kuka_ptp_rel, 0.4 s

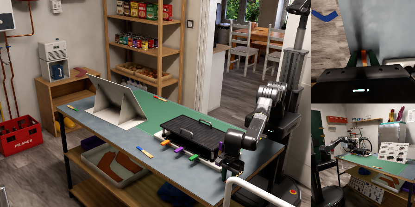R joints -17 81 14 0 85 17, 820 158 12, 0 0 -100, -1 -100 0, 34. Torso joints 445. Base. Camera 1826 693 875, -65 -65 -40, -71 70 1

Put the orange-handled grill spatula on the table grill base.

PTP_REL {A1 0.01, A2 -0.25, A3 -0.24, A4 0.00, A5 0.49, A6 -0.01}
GRIP(0.0)
